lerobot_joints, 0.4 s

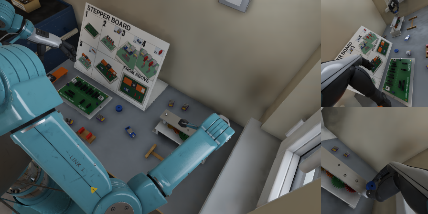R joints -27 41 48 95 56 -61 -11, 281 -637 134, -1 0 -100, 94 -35 0, 12, tips 15 28 124, 15 65 125, 7 45 63. L joints 39 20 -59 119 33 -80 18, 367 -15 180, 0 0 -100, -59 80 0, 96, tips 15 12 123, 21 -106 124, 4 -106 125. Torso joints 405. Base. Camera -119 -539 786, 57 12 -81, 31 -95 7
{"right_j1.pos": -27.3, "right_j2.pos": 41.1, "right_j3.pos": 47.8, "right_j4.pos": 95.0, "right_j5.pos": 56.2, "right_j6.pos": -61.1, "right_j7.pos": -11.0, "right_grip.pos": 12, "right_thumb_x.pos": 15.2, "right_thumb_y.pos": 28.1, "right_thumb_z.pos": 124.2, "right_index_x.pos": 15.4, "right_index_y.pos": 65.2, "right_index_z.pos": 125.3, "right_middle_x.pos": 6.6, "right_middle_y.pos": 44.8, "right_middle_z.pos": 62.5, "left_j1.pos": 38.7, "left_j2.pos": 20.3, "left_j3.pos": -58.5, "left_j4.pos": 119.0, "left_j5.pos": 32.9, "left_j6.pos": -79.8, "left_j7.pos": 18.0, "left_grip.pos": 100, "left_thumb_x.pos": 15.2, "left_thumb_y.pos": 12.0, "left_thumb_z.pos": 123.1, "left_index_x.pos": 21.2, "left_index_y.pos": -105.6, "left_index_z.pos": 124.2, "left_middle_x.pos": 4.1, "left_middle_y.pos": -106.2, "left_middle_z.pos": 125.3, "t1.pos": 405.1, "forward.pos": 0.0, "left.pos": 0.0, "turn_left.pos": 0.0}

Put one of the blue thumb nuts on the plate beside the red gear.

{"right_j1.pos": -27.0, "right_j2.pos": 40.8, "right_j3.pos": 47.1, "right_j4.pos": 94.3, "right_j5.pos": 56.0, "right_j6.pos": -60.4, "right_j7.pos": -11.4, "right_grip.pos": 0, "right_thumb_x.pos": 15.7, "right_thumb_y.pos": 32.6, "right_thumb_z.pos": 123.2, "right_index_x.pos": 15.4, "right_index_y.pos": 61.3, "right_index_z.pos": 124.3, "right_middle_x.pos": 6.6, "right_middle_y.pos": 44.8, "right_middle_z.pos": 64.5, "left_j1.pos": 38.7, "left_j2.pos": 20.3, "left_j3.pos": -58.5, "left_j4.pos": 119.0, "left_j5.pos": 32.9, "left_j6.pos": -79.8, "left_j7.pos": 18.0, "left_grip.pos": 100, "left_thumb_x.pos": 15.2, "left_thumb_y.pos": 11.9, "left_thumb_z.pos": 123.1, "left_index_x.pos": 21.2, "left_index_y.pos": -105.6, "left_index_z.pos": 124.3, "left_middle_x.pos": 4.1, "left_middle_y.pos": -106.1, "left_middle_z.pos": 125.3, "t1.pos": 405.1, "forward.pos": 0.0, "left.pos": 0.0, "turn_left.pos": 0.0}
